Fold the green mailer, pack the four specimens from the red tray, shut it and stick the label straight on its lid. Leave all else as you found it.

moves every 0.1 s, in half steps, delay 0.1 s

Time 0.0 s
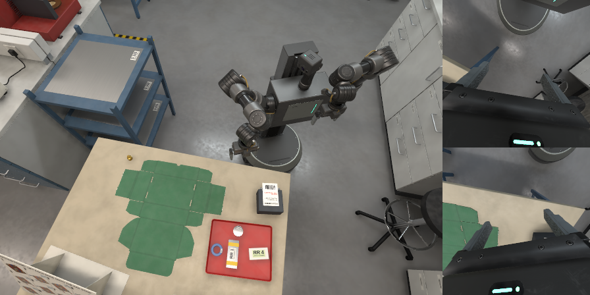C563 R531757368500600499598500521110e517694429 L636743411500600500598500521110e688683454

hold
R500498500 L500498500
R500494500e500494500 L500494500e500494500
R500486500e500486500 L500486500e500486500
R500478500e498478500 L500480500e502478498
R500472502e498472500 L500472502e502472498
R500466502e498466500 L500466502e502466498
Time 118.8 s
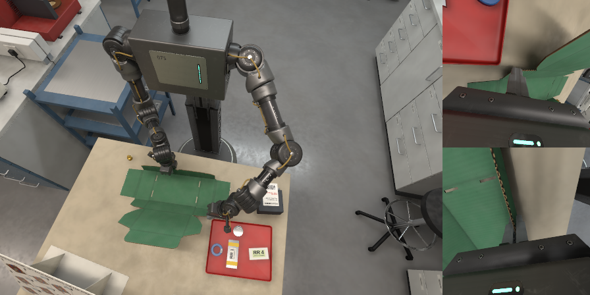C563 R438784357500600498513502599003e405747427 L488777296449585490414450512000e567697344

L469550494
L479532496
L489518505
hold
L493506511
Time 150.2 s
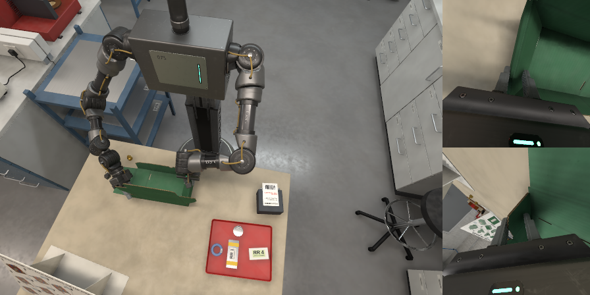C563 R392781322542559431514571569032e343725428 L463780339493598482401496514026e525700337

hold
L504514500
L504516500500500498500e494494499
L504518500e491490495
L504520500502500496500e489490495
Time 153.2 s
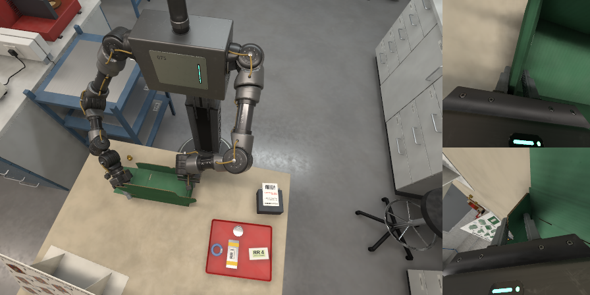C563 R392781322542559431514570569032e343725428 L464789339497598482401500514025e520697336

L508504497500500498490
L508504497500500498490
L506504497500500498492
L504504498500500500494
L502504498500498500495
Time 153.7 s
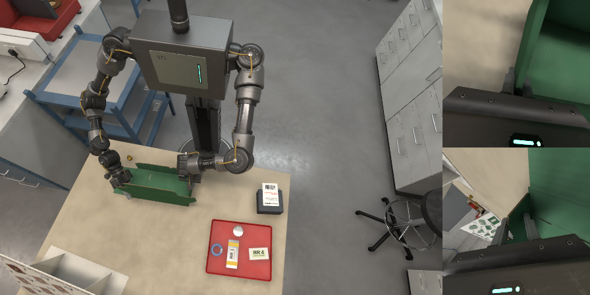C563 R392781322542559431514570569032e343725428 L465789339497598482401500515009e521697336

hold
hold
R495498507500500500512 L502506498
R490490515 L502508500
R482482522
R481480524 L500510500
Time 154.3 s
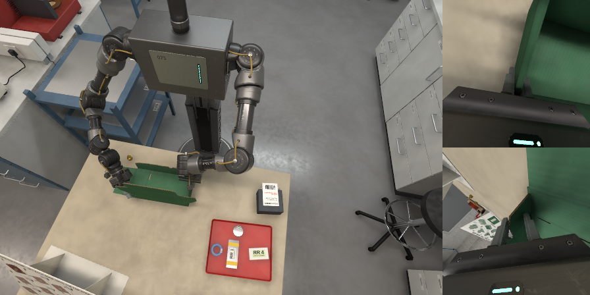C563 R391780324542559431514570570034e342725429 L465789339497598482401500515008e521697336

R479480525 L500512500
R478478521502500500500 L500514500
R478482515509508493500
R477486509518518484500
R481488506524524479500
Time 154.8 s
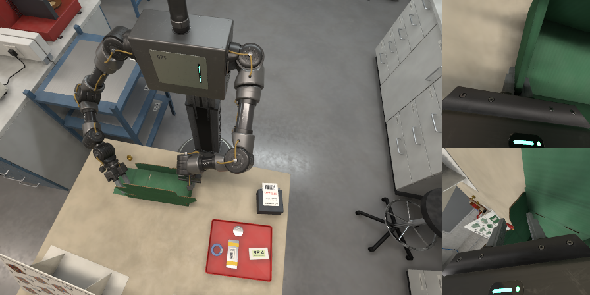C563 R386775329542560432516569571044e336720434 L465789339498598482401500514008e521697336

R478486505524526479500
R478486505524524479500
R478486505522522481500
R486492502515514488500
hold
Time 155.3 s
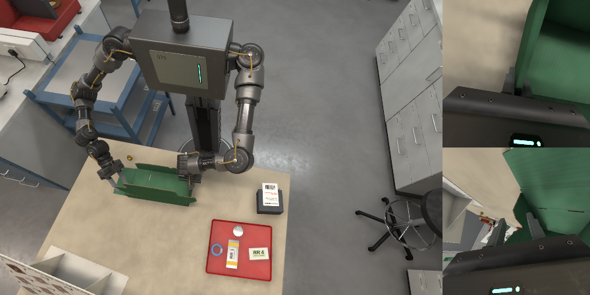C563 R381771331539566436542549576044e333717434 L465789339498598482401500514008e521697336

hold
hold
L500514500500498500507
hold
L500516498498498500500
L500518498494498501500
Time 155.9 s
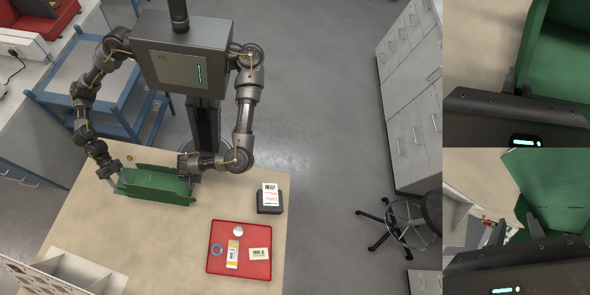C563 R380771331539567437545546577044e333717434 L465790339497598482401500514009e521697336

L500516496492498501507
L500516496492500503500
L500514496492500503500
L500514496490500501500
L499516494490500501500
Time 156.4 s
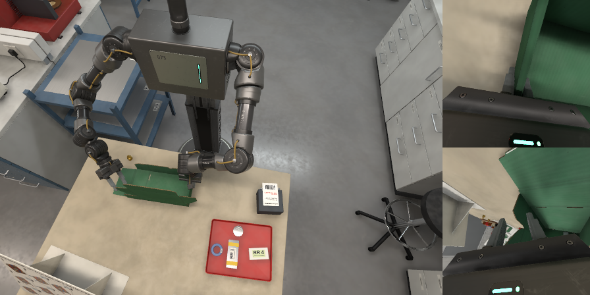C563 R380771331539567437545546576044e333717434 L465791338497597475401500514009e521699337

L499516494492500503500
hold
L500514496494498501500
hold
hold
